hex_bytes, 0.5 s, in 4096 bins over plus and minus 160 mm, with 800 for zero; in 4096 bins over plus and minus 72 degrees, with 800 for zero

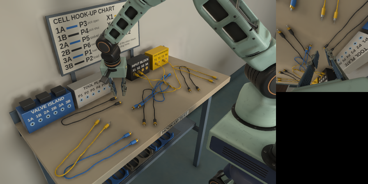R -104 514 788, 3 95 32, -100 0 8, 28. Base. Camera 620, -2 55 83, 100 4 0

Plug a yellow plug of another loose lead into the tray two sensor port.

D5C9CE6C28BB7E8A15CC4800800800
